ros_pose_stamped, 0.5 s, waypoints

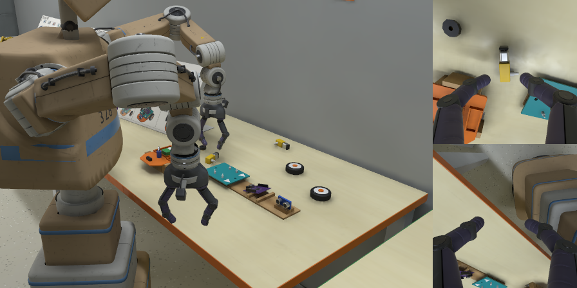R 299 -236 106, 2 14 -99, -98 17 0, 55, tips 0 -37 146, 0 35 147. L 383 291 66, -1 0 -100, 82 -58 0, 40, tips 0 29 146, 0 -28 147. Base. Camera 300 -1032 613, 7 92 -38, 100 -7 1
right_pose: {position: {x: 0.2987, y: -0.2362, z: 0.1060}, orientation: {x: -0.641, y: 0.765, z: 0.046, w: 0.055}}
right_gripper: {position: 0.0553}
right_thumb: {thumb_x: 0.0000, thumb_y: -0.0367, thumb_z: 0.1462}
right_index: {index_x: 0.0000, index_y: 0.0353, index_z: 0.1468}
left_pose: {position: {x: 0.3830, y: 0.2906, z: 0.0664}, orientation: {x: -0.888, y: -0.459, z: 0.002, w: 0.001}}
left_gripper: {position: 0.0398}
left_thumb: {thumb_x: 0.0000, thumb_y: 0.0287, thumb_z: 0.1463}
left_index: {index_x: 0.0000, index_y: -0.0277, index_z: 0.1469}
base: {forward: 0.0000, left: 0.0000, turn_left: 0.000}

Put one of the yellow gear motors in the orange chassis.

right_pose: {position: {x: 0.3045, y: -0.2149, z: 0.1113}, orientation: {x: -0.671, y: 0.728, z: 0.108, w: 0.091}}
right_gripper: {position: 0.0646}
right_thumb: {thumb_x: 0.0000, thumb_y: -0.0417, thumb_z: 0.1462}
right_index: {index_x: 0.0000, index_y: 0.0413, index_z: 0.1468}
left_pose: {position: {x: 0.3830, y: 0.2911, z: 0.0475}, orientation: {x: -0.889, y: -0.458, z: -0.001, w: 0.001}}
left_gripper: {position: 0.0395}
left_thumb: {thumb_x: 0.0000, thumb_y: 0.0288, thumb_z: 0.1463}
left_index: {index_x: 0.0000, index_y: -0.0274, index_z: 0.1469}
base: {forward: 0.0000, left: -0.0001, turn_left: 0.000}
